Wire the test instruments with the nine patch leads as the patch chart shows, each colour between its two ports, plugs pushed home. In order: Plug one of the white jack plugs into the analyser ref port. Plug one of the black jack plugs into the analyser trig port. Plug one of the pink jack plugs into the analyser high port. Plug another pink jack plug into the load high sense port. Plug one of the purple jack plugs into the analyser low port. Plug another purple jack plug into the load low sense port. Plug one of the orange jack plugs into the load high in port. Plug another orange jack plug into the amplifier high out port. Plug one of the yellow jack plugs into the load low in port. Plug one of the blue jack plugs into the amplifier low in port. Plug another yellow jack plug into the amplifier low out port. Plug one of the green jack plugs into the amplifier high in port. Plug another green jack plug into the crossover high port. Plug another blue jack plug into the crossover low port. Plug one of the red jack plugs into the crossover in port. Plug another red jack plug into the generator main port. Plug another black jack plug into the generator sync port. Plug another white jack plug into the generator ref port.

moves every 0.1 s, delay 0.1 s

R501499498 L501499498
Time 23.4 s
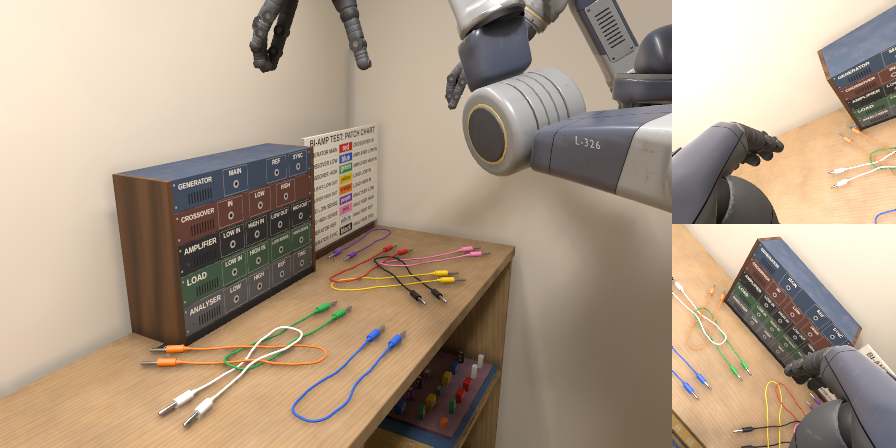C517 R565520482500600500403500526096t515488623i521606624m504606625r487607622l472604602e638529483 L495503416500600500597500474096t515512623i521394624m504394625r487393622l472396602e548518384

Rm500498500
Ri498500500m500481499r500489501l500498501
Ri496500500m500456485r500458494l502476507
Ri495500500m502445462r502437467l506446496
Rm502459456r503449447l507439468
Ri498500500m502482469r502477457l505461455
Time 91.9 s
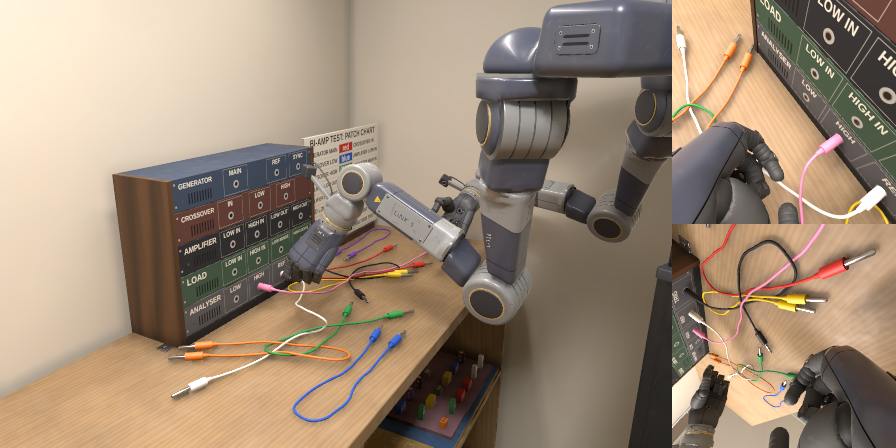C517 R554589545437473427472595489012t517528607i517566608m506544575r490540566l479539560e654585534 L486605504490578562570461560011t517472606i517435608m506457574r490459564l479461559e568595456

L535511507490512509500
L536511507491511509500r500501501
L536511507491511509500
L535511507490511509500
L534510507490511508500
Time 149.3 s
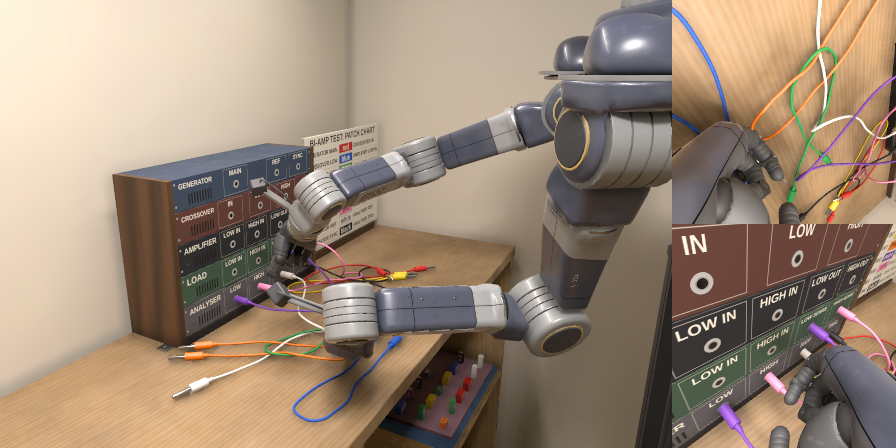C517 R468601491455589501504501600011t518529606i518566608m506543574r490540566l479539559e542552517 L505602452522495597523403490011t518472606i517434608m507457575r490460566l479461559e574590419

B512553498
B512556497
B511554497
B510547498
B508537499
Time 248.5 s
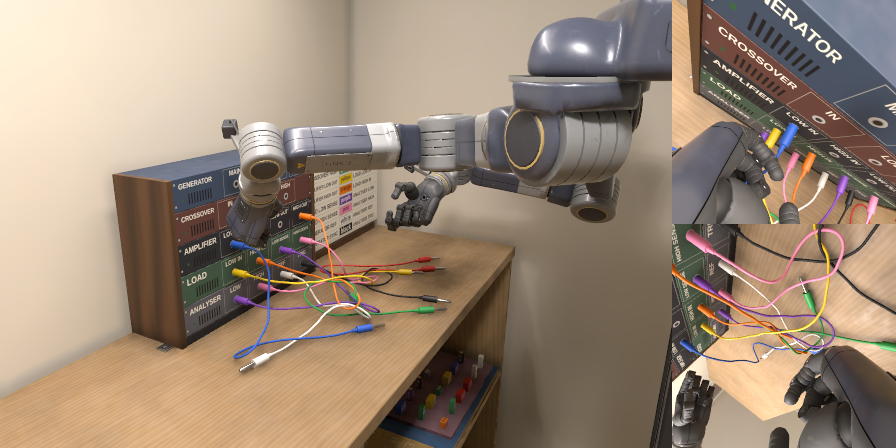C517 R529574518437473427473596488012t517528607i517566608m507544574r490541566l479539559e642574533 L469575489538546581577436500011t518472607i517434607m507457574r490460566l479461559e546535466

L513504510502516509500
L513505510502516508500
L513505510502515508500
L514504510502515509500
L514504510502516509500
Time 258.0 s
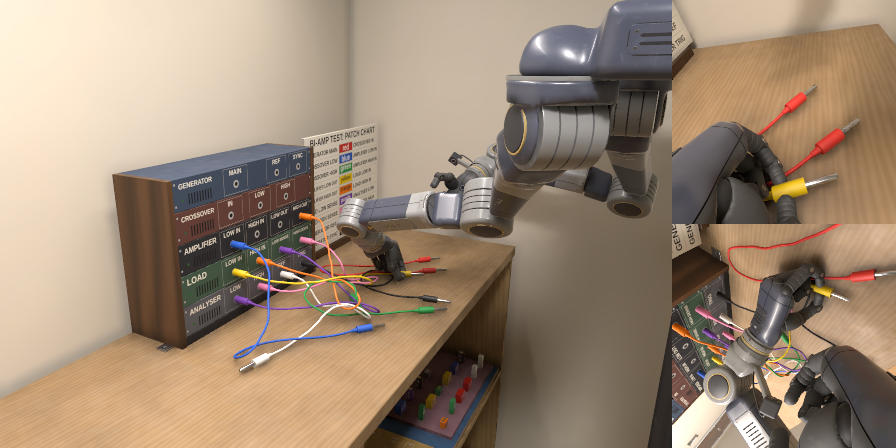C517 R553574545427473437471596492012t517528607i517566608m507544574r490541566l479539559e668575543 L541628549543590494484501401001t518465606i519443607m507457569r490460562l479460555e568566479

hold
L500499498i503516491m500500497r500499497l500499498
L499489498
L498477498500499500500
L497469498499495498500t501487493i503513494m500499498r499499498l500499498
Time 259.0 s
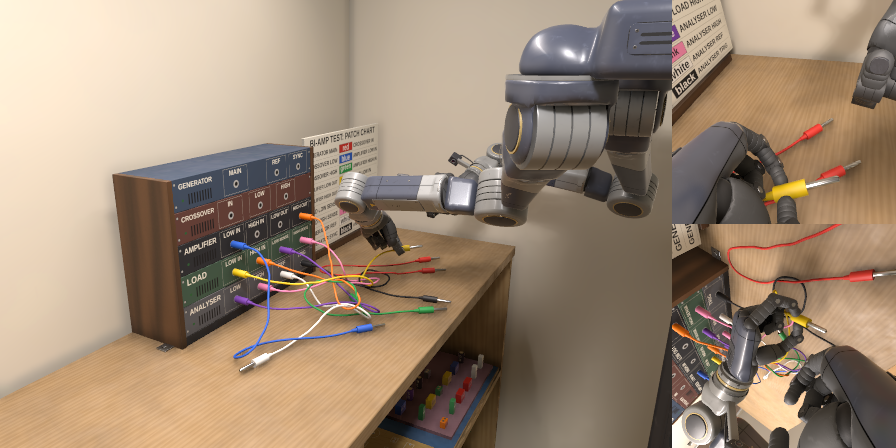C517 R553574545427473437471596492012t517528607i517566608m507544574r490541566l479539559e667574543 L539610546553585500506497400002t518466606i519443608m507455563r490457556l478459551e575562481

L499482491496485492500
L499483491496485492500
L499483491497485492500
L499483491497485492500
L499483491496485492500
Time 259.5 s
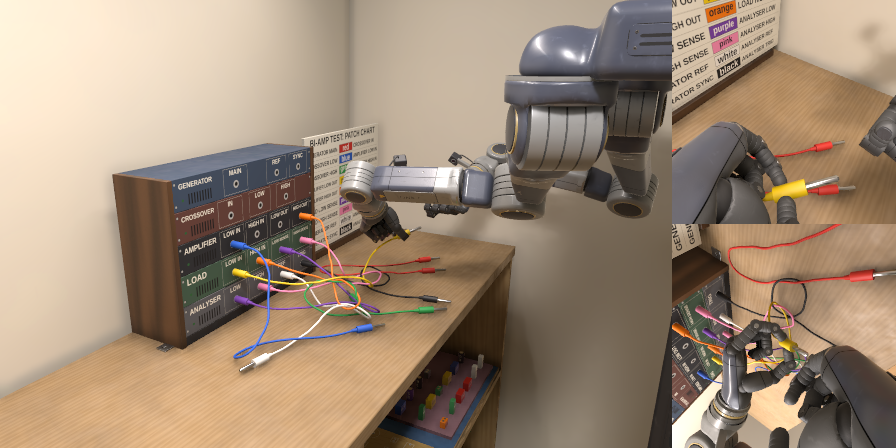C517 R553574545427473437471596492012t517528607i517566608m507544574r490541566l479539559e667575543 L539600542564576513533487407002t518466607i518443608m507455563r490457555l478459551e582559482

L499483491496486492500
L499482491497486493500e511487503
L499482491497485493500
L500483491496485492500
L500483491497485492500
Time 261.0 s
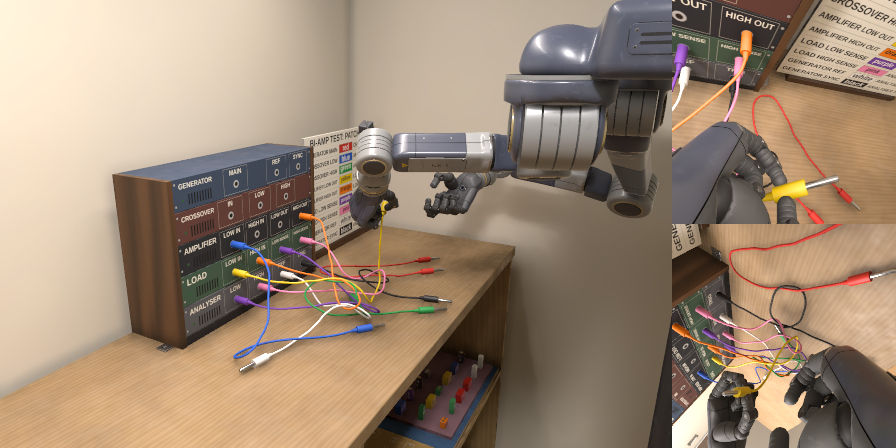C517 R553574545427473437471596492012t517528607i517566608m507544574r490541566l479539559e667574543 L527582531562552559577446467002t518466606i518443608m507455563r490457555l478459551e593543485

L484501491497485493500
L483501492496485492500
L483501492496485492500
L483501492497485493500
L484501492497485493500
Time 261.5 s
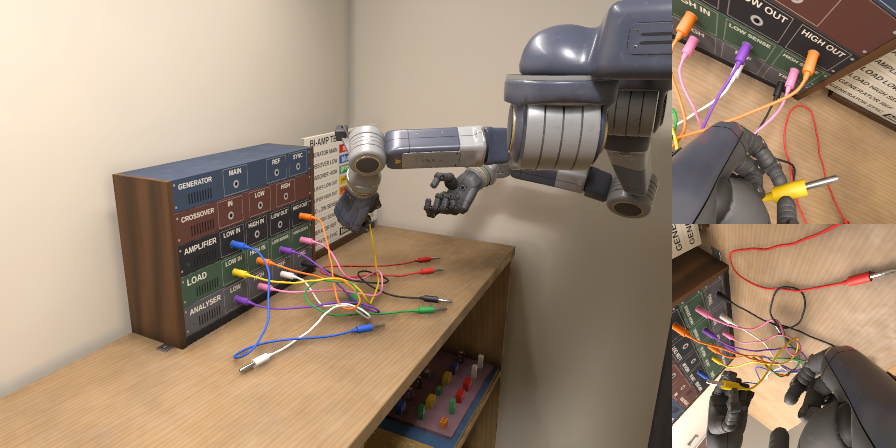C517 R553574545427473437471596492012t517528607i517566608m507544574r490541566l479539559e667574543 L517583528550548572574433494002t518466606i518443608m507455563r490457555l478459551e590539487

L484500492497485492500
L484500492497484492500
R498499498 L484501492496484492500e491489504
R489498494499499501500 L484501492496485493500
R478497489499498502500 L483500492497485493500
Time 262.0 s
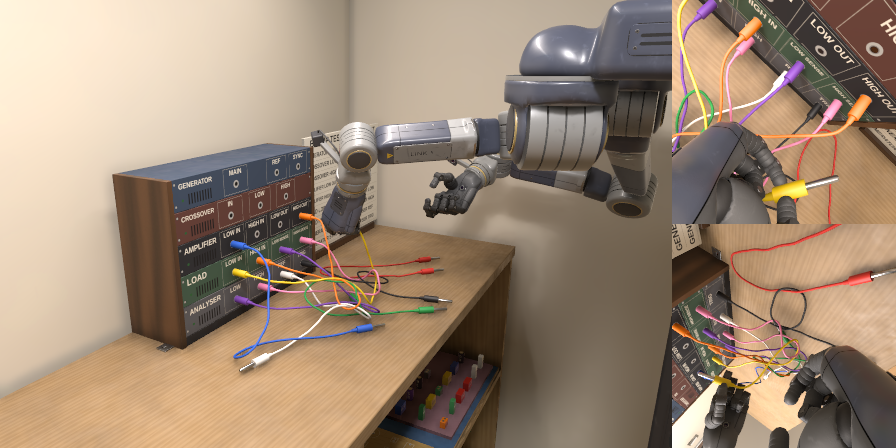C517 R552574544427473437471595492012t517528607i517566608m507544574r490541566l479539559e667575543 L507583525534547582561423519002t518466606i518443608m507455563r490457555l478459551e585534489

R467496483498497503500 L484500493497485492500
R458495480497496504500 L483501493497485492500t502491495
R455495478497495504500e461499516 L483500493497485493500
R455495478497495504500e459497514 L484500493496485493500
R455495479497496504500e458497510 L484501495497487493500
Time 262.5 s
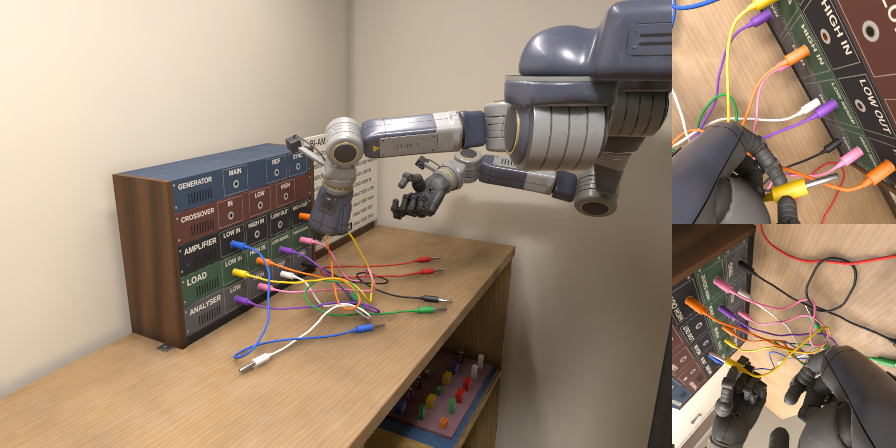C517 R531572535435465432466593485012t517528607i517566608m507544574r490541566l479539559e651576550 L497584522516549586540417539002t519466606i518443608m507455563r490457555l478459551e579531491

R458495479497497504500e459497507 L483503497498489494500
R466496483498497503500 L482506502498493496500
R476497488499498502500 L482509506499497499500
R489498494 L483509508500499500500
R498498498 L486508507
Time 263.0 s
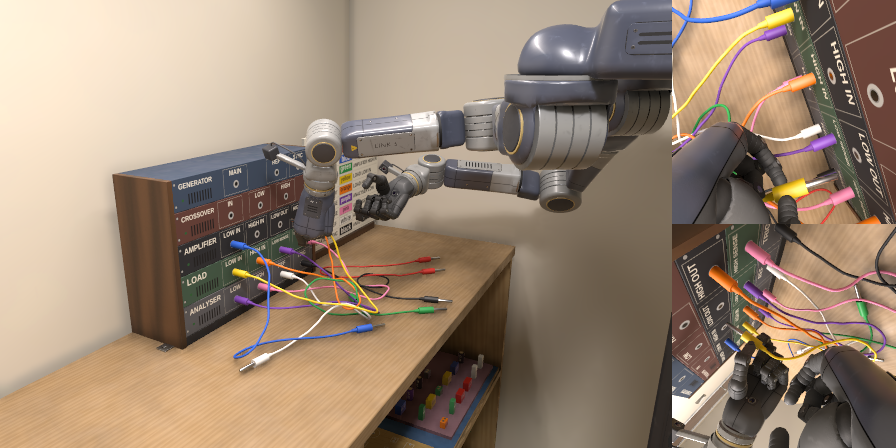C517 R513570526441459430462590479012t517528607i517566608m507544574r490541566l479539559e631574553 L486588523507551586528416547002t519466606i518443608m507455563r490457555l478459551e571530491

L493504504
hold
hold
hold
L499500499
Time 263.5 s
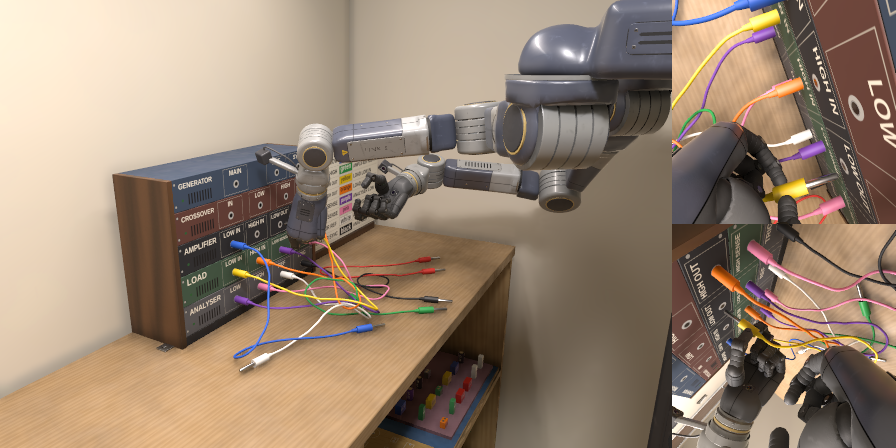C517 R513569526441459430462590479012t517528607i517566608m507544574r490541566l479539559e631574553 L484589525507551586528416547002t519466606i518443608m507455563r490457555l478459551e567532491

L497501499
L496502498
L496502499
L496501500
L496500501
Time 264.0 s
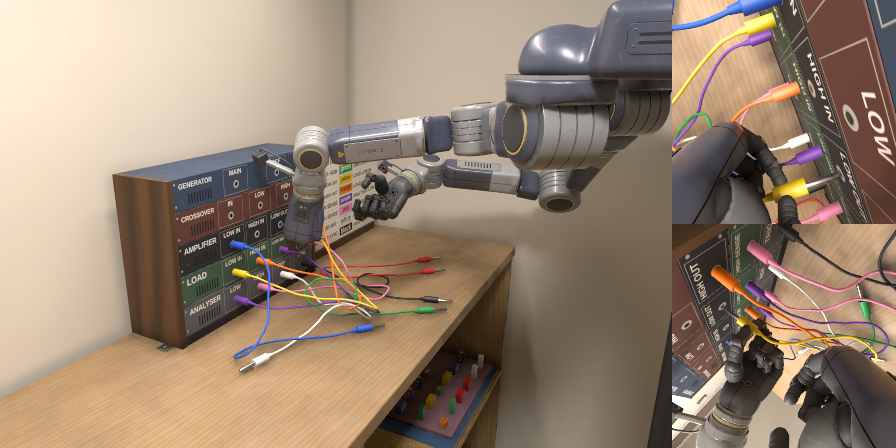C517 R513569526441459430462590479012t517528607i517566608m507544574r490541566l479539559e631574553 L482591525507551586528416547002t519466606i518443608m507455563r490457555l478459551e565532491

L497499501
L498498500
L499497500501499501500
L500496500501498501500
L501496500501497501500
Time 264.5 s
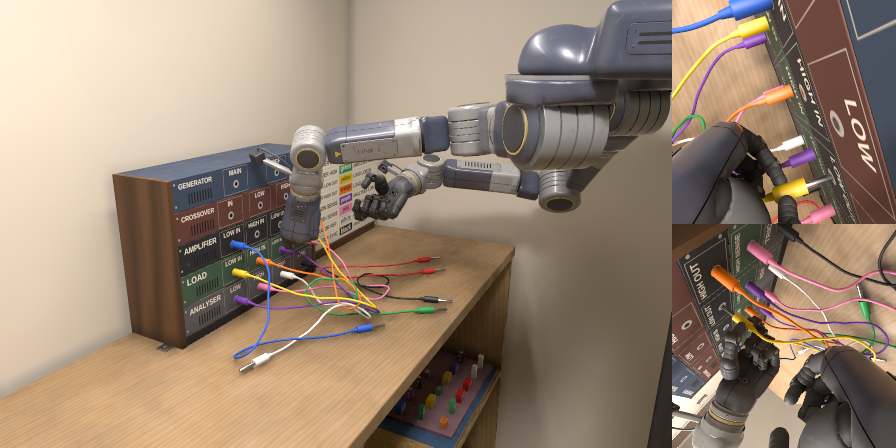C517 R513569526441459430462590479012t517528607i517566608m507544574r490541566l479539559e631574553 L480590526506550586528416547002t519466606i518443608m507455563r490457555l478459551e564532491

L500496500502496502500
L498498501502495503500
L497499501502494504500t500491496e506500500
L496499501503494504500t500490495i502509495
L496499501503495503500t500491496i502508496
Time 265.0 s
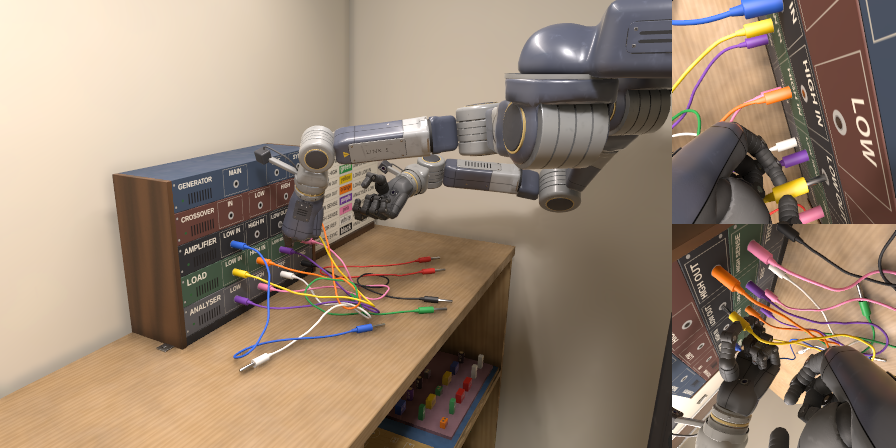C517 R513569526441459430462590479012t517528607i517566608m507544574r490541566l479539559e631574553 L479589527496548588528416547002t519466606i518443608m507455563r490457555l478459551e567532491

Lt500489495i502510495
Lt500487493i502512493
Lt500486492i502514492
Lt501484491i503515491
Lt502482490i504517490
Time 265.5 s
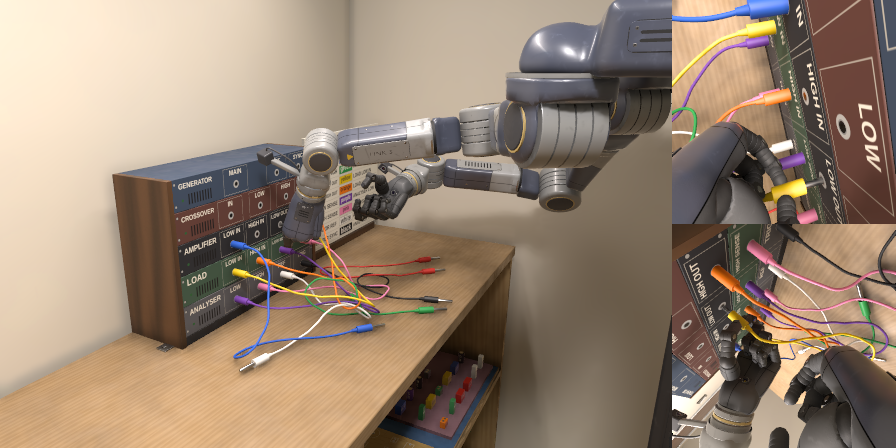C517 R513569526441459430462590479012t517528607i517566608m507544574r490541566l479539559e631574553 L478589527492546588527416546002t518465606i519442608m507455563r490457555l478459551e569533491

L497498502
L494498503
L491499505i504517489
L490499505
L489498505500500501500
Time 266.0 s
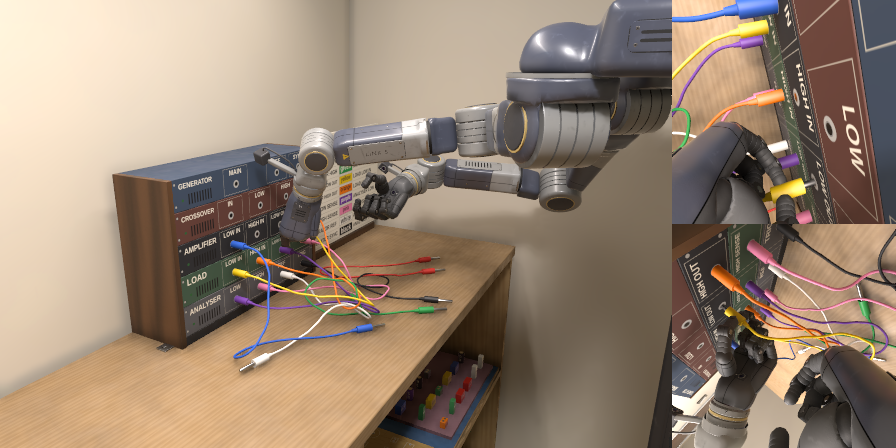C517 R513569526441459430462590479012t517528607i517566608m507544574r490541566l479539559e631574553 L477589529492546588527416546001t517465606i518442608m507455563r490457555l478459551e567533491

L487498506
L488499506
L491498504
L493498503
hold
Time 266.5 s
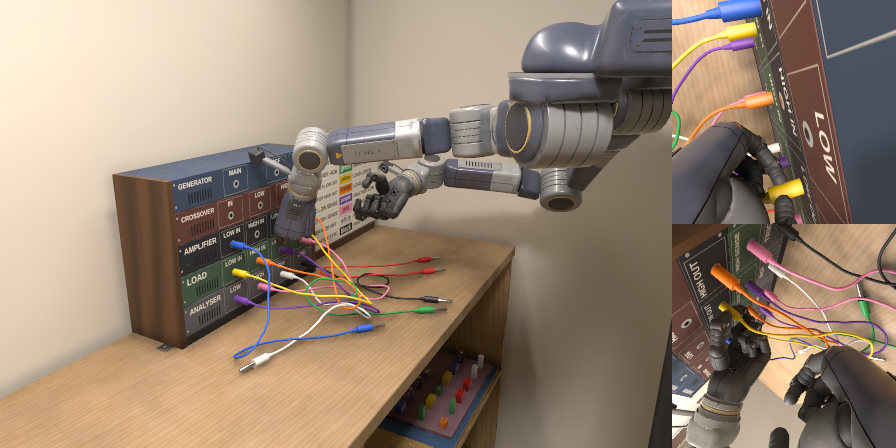C517 R513569526441459430462590479012t517528607i517566608m507544574r490541566l479539559e631574553 L474589530492547588527416547001t516464606i518442608m507455563r490457555l478459551e564533491

hold
R504501506 L495498501
R510500513 L497498500t504483491
R515500518 L498498500t503489494i503512493m500501503r500501502l500501501
R518500520 Lt502499499i501501498m500502507r500502506l500501503
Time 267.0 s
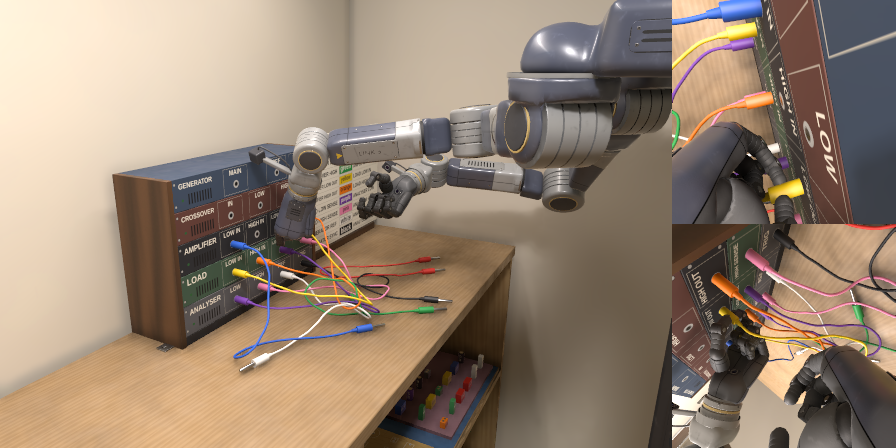C517 R516569530441459431462590479012t517528607i517566608m507544574r490541566l479539559e633574553 L474589530492546588527416547001t516465606i518442608m507455563r490457556l478459551e564533491

R516499518 Lt501506501i498494499m500501507r500501506l501503506
R511499512 L497497498t501507502i494493499m500500506r500502508l501502507
R505499505 L499493489500501500500t500508502i496493500m499500506r500501505
R502499500 L502487479499501501500t500503500i498497500r500501503
L509480478496505504500r500500501l500500501e511491502
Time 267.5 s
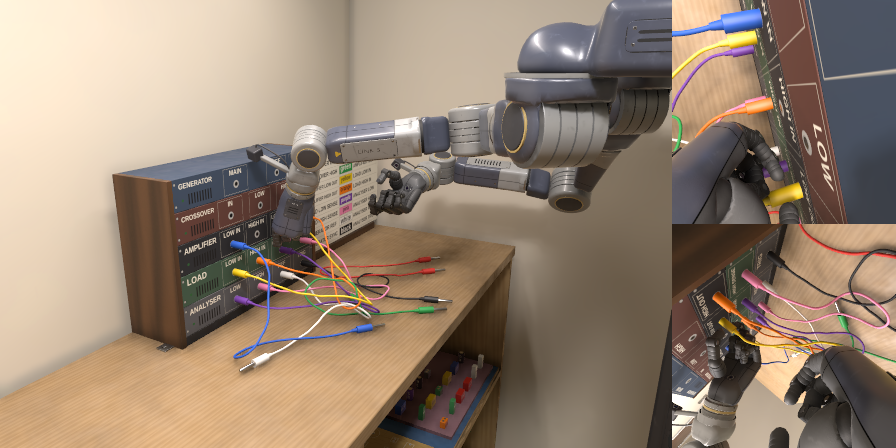C517 R522570538441459431462590479012t517528607i517566608m507544574r490541566l479539559e637574553 L473587528492547588528416547012t518472607i517434608m506457573r490460565l479462558e564533491

R501499498e499499503 L516475482492508508500i500501500r500500501
Re499497503 L519474486490509510500
L520477489490510510500l500499501
L522486491490510510500
L523495492490510510500
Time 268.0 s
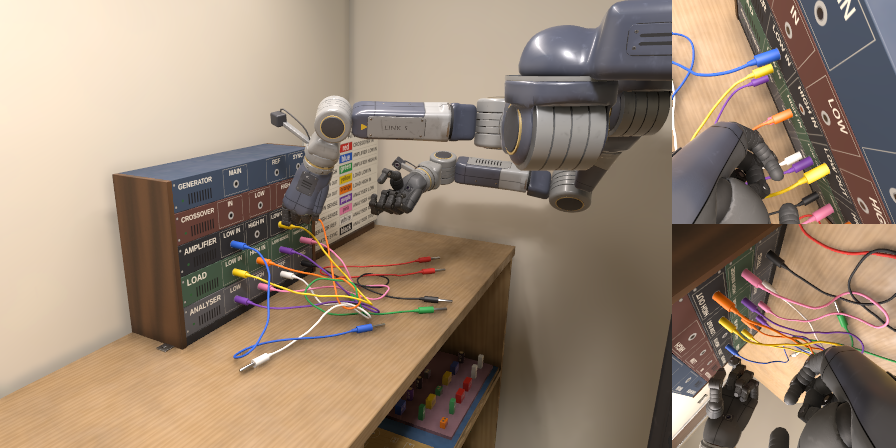C517 R522569538441459430462590479012t517528607i517566608m507544574r490541566l479539559e638574554 L481576520496558582546429553012t518472606i517434608m506457574r490460566l479461559e575530491

L524505494490510510500
L526512496490510511500
L527516497490509511500
L527516498490509510500
L527516497490510510500
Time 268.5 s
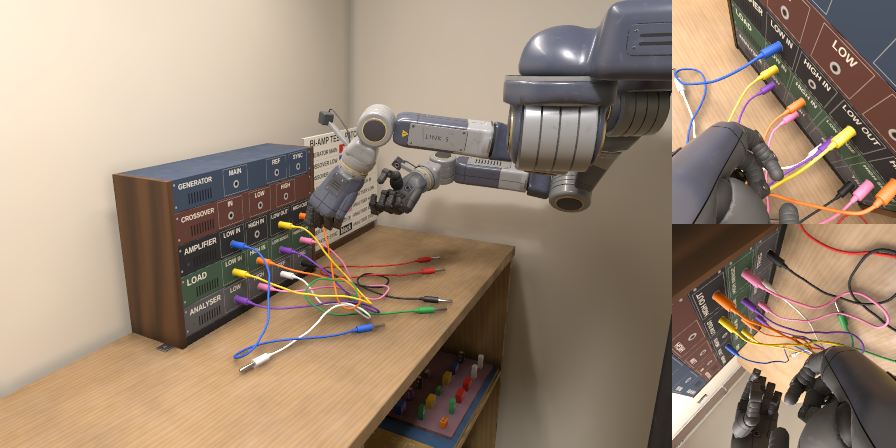C517 R522569538441459430462590479012t517528607i517566608m507544574r490541566l479539559e638574554 L497581517497573568571454554012t518472606i517434608m506457574r490460566l478461560e594540486

L527516497490510510500
L527516497490509510500e528521475
L527516497491509510500
L527516497491510510500
L527517497490510510500
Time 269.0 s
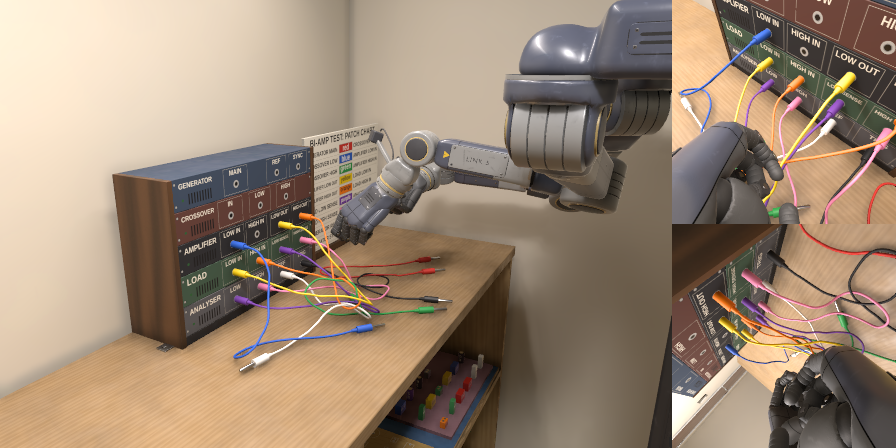C517 R522569538441459430462590479012t517528607i517566608m507544574r490541566l479539559e638574554 L512591515493584554587479545012t518472606i517434608m506457574r490460566l478461560e610554472

L526521497490509510500
L523526497491508509500
L512535497494506506500e503521475
L500541496497503503500e495518485
L495536496
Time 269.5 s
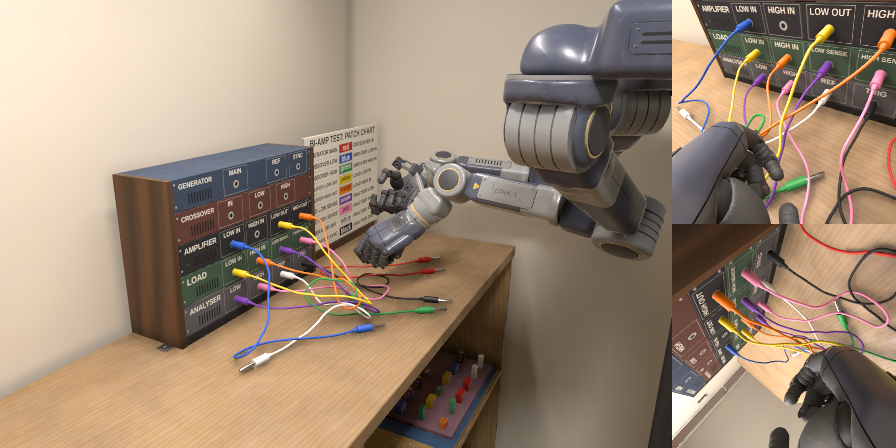C517 R522569538441459430462590479012t517528607i517566608m507544574r490541566l479539559e638574554 L522606514486590542594499534012t518472606i517434608m506457574r490460566l478461560e618567454

L495525497
L498512497
L500503498
hold
hold
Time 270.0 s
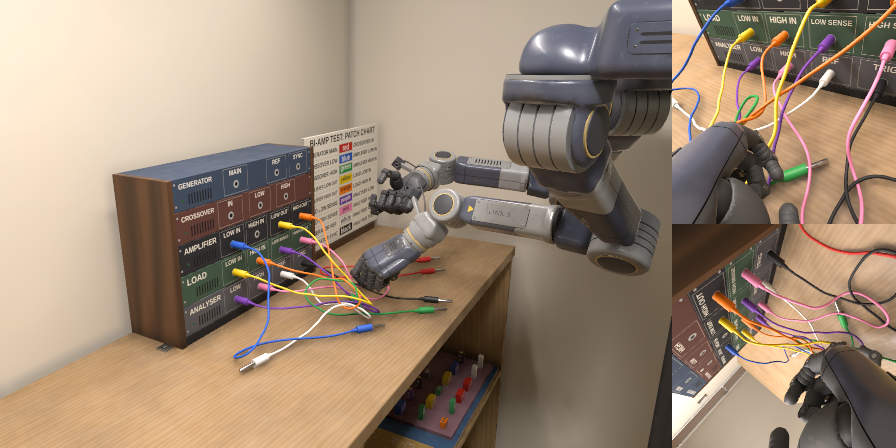C517 R522569538441459430462590479012t517528607i517566608m507544574r490541566l479539559e638574554 L520616513486590542594500533012t518472606i517434608m506457574r490460566l478461560e615572451

L495509500
L489517501500499500500
L484515500
L481510499501499500500
L482509498
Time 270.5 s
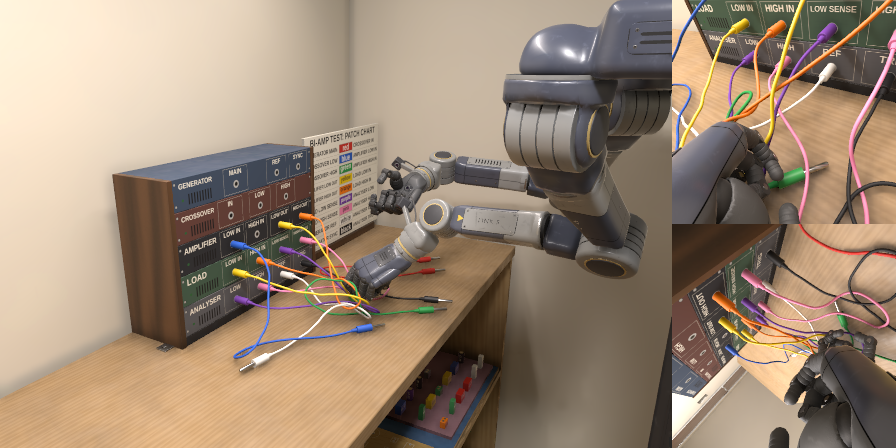C517 R522569538441459430462590479012t517528607i517566608m507544574r490541566l479539559e638574554 L515622514485590541594500534012t518472606i517434608m506457574r490460566l478461560e611574453

L487511498500500500500
L493512498
L498511498
L500507498
hold
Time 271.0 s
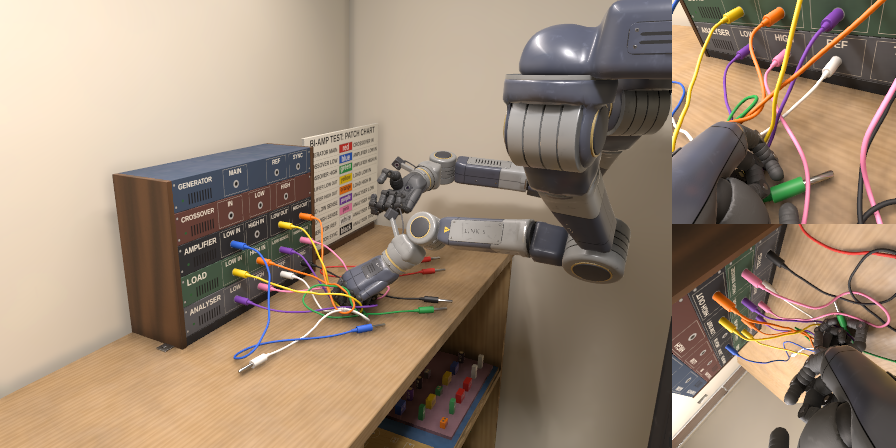C517 R522569538441459430462590479012t517528607i517566608m507544574r490541566l479539559e638574554 L510628513485590541594500535012t518472606i517434608m506457574r490460566l478461560e606577454

hold
Lt500496500i501504500
Lt500495500i501505500
Li500505500
Li500505500
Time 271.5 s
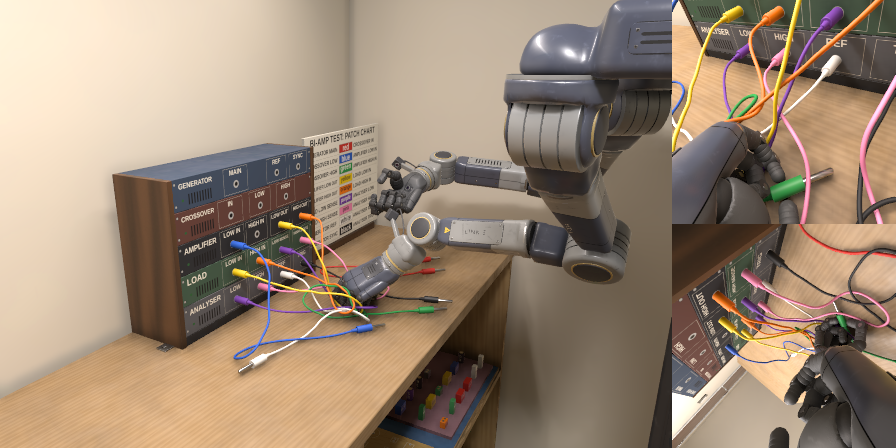C517 R522569538441459430462590479012t517528607i517566608m507544574r490541566l479539559e638574554 L510628513485590541594500534007t518469606i518437608m506457574r490460566l479461560e606577454

Li500505500
Lt499498500i500505500
Lt499497500i500501500
Lt500498498i501504498
Lt501491495i502510494m501500497r500500497l500500498
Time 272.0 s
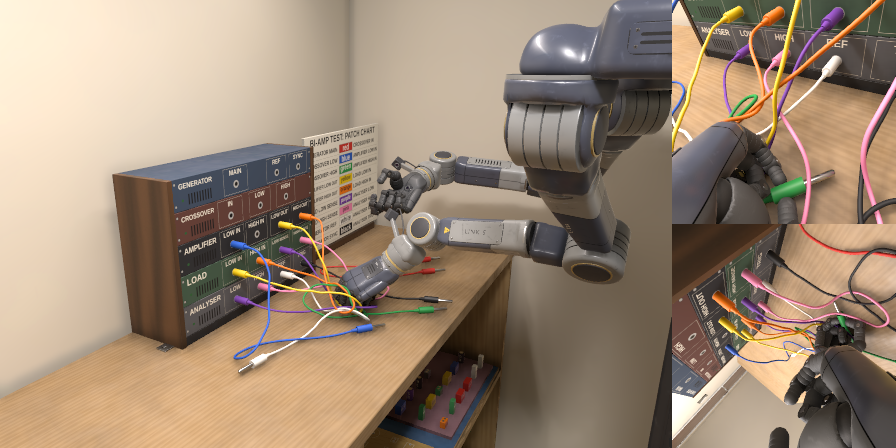C517 R522569538441459430462590479012t517528607i517566608m507544574r490541566l479539559e638574554 L510628513485590541594500535003t518467607i518441608m506457574r490460566l479461560e606577454

Lt501485492i503516491l501500497
Lt501483491i503516490m500500497r500500497
Li503516491m500500497r500500497l501499497
Lm500500497r500500497
Lt502484492m500500497r500500497l500500498
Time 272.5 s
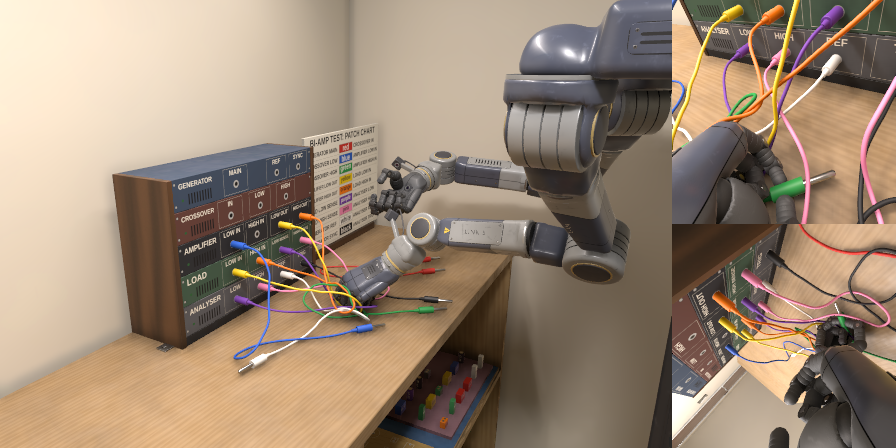C517 R522569538441459430462590479012t517528607i517566608m507544574r490541566l479539559e638574554 L510628513485590541594500535000t518465605i519443607m506457570r490460563l479460557e606577454

Lt502483491m500500497r500500497l500500498
L501500497
L503497491i503517490m500500497r500499497l500499498
L507493483e511498492
L511489479t501487493i502514492m500500497l500499498
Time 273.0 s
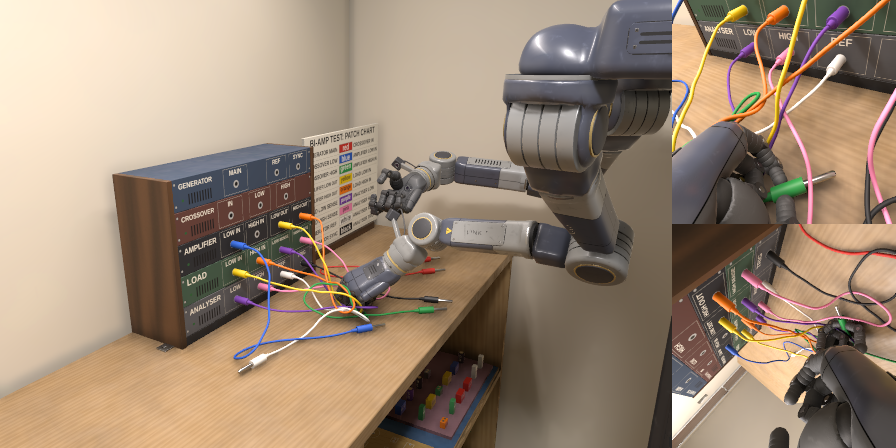C517 R522570538441459430462590479012t517528607i517566608m507544574r490541566l479539559e638574554 L511627511485590541594500535000t518465606i519443608m506457565r490459558l479459553e607577453

L514484480t502486493m500499498r499499499
L515472486502498498500t502484492i503516491
L515461493503497495500t502483490i502517489m500498499r499499499
L509459497505495492500t502482490r500499499
L502462499508492489500
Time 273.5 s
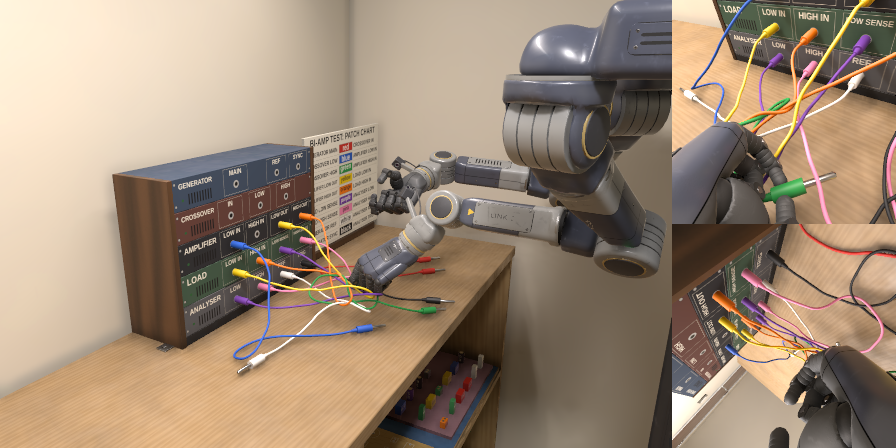C517 R522569538441459430462590479012t517528607i517566608m507544574r490541566l479539559e638574554 L519612504488589544592494537001t517465606i519443608m506455563r490458556l478459551e616572449

L499465499509491488500
L498466498509492488500
L495468497508492489500
R500499497 L490470495508491489500e486469534
R495499491 L485472493509491488500
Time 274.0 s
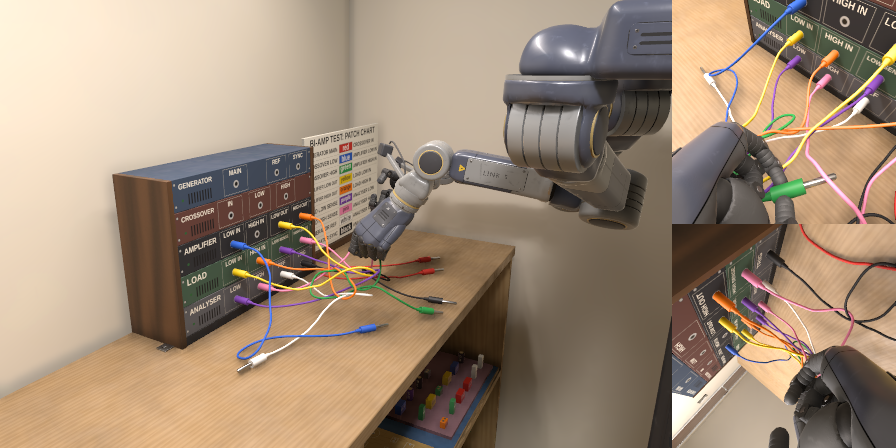C517 R522569538441459430462590479012t517528607i517566608m507544574r490541566l479539559e638574554 L518595504498583556582470548001t517465606i519443608m506455562r490458556l478459551e615558464

R489500483 L481473492509492488500
R484500475 L477476491509492488500
R480499468 L475481491509492488500
R478499465e482500499 L473487491508492489500
R477500464500500500500e481499500 L470492492508492489500
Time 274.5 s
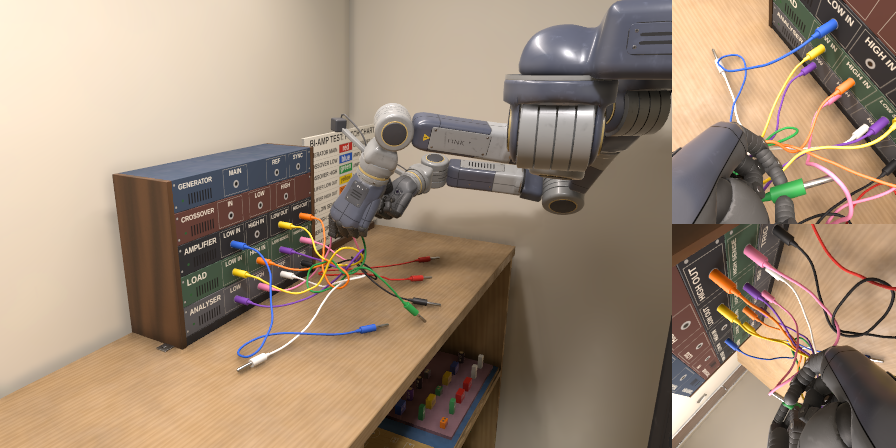C517 R514569526441459430462590479012t517528607i517566608m507544574r490541566l479539559e633575553 L505580501506571571562442553001t516465606i519443608m506455562r490458556l478459551e599542483

R478500466e480499499 L469497494509492488500
R480499469e480499497 L469502497509491488500
R485499476e484499497 L470508501508491489500t503486493i503514492r500499499l500499499
R490500483e488499498 L472513505508492489500t502491496i502510495m500500499
R495500491e493499499 L475514508507493491500
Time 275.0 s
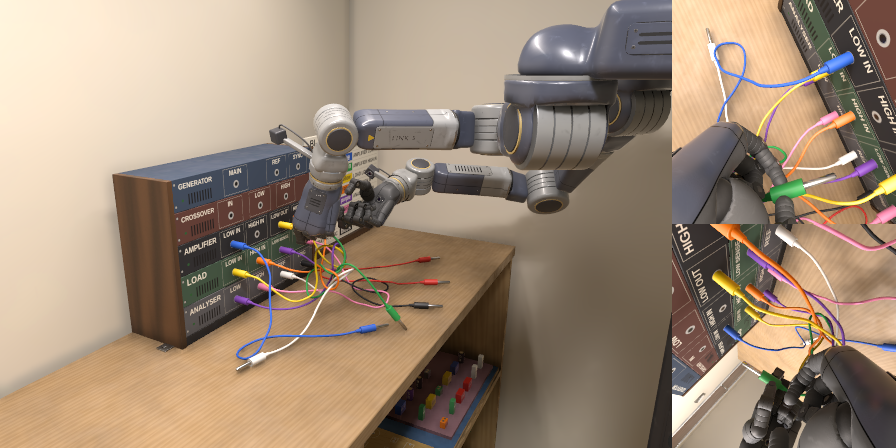C517 R503569510441459430462590479012t517528607i517566608m507544574r490541566l479539559e623574552 L488581500508557582538422550002t517465606i518443608m506455562r490457556l478458551e573532491

Re497499500 L478513508505495494500t502489495i502512493m500501500
R501499499 L481512508503497496500t502487494i502514492m500500501
L483510509t502485492i502515490
L484509509t502489495i502511494
L487508507t502492496i502509495
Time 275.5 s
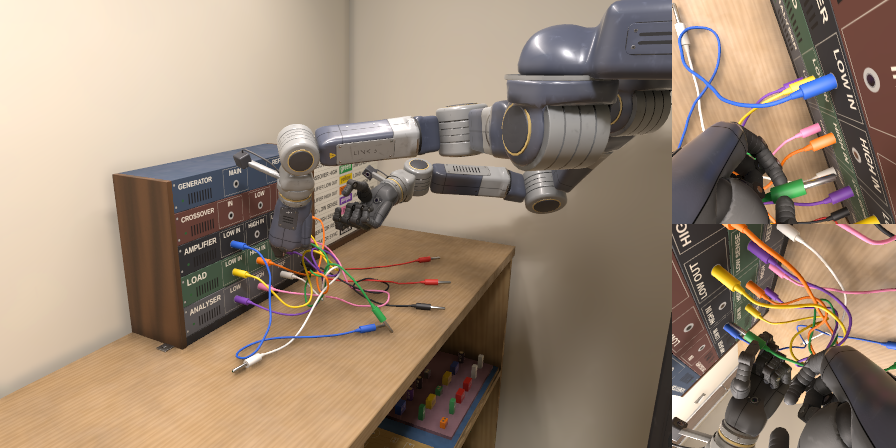C517 R502569509441459430462590479012t517528607i517566608m507544574r490541566l479539559e621574552 L477587506508550586527416546002t517465606i518443608m506455563r490457555l478458550e558532490

L492504503
hold
hold
hold
hold
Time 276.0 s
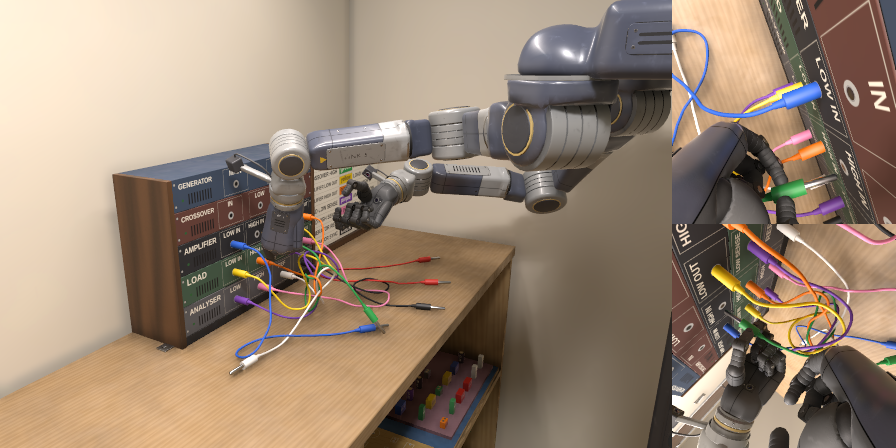C517 R502569509441459430462590479012t517528607i517566608m507544574r490541566l479539559e621574552 L473590508507550586527416547002t517466606i519443609m506455563r490457555l478458550e555534490

hold
L501500500
hold
hold
hold
hold
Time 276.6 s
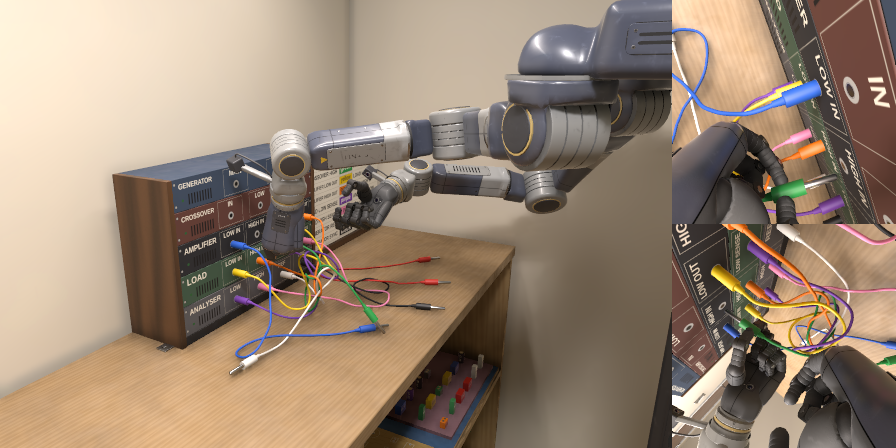C517 R502569509441459430462590479012t517528607i517566608m507544574r490541566l479539559e621574552 L473590508507550586527416547002t517466606i519443609m506455563r490457555l478458550e555534490

L499500499
L497501500
L496502500
L496502500
L496501500
L496499501
